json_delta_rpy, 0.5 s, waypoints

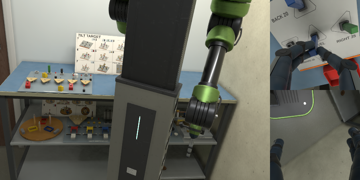R 129 -221 758, 21 0 -98, 98 0 21, 126, tips 0 -75 146, 12 74 147, -12 74 147. L 667 173 960, -3 4 -100, 1 -100 -5, 5, tips 0 12 144, 12 -9 146, -12 -12 147. Base. Camera -948 -214 1509, 86 28 -42, 36 -93 12

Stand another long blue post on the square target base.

{"right": {"position": {"x": 0.1, "y": -0.1, "z": 0.0}, "index": {"index_x": 0.0, "index_y": -0.1, "index_z": 0.0}, "middle": {"middle_x": 0.0, "middle_y": -0.1, "middle_z": 0.0}}, "left": {"position": {"x": -0.1, "y": 0.4, "z": -12.8}, "grip": 0.00, "thumb": {"thumb_x": 0.0, "thumb_y": -6.9, "thumb_z": -2.7}, "index": {"index_x": 0.0, "index_y": 2.1, "index_z": -0.7}, "middle": {"middle_x": 0.0, "middle_y": 11.0, "middle_z": -5.0}}, "base": {"forward": -0.2, "left": 0.0, "turn_left": 0.0}}
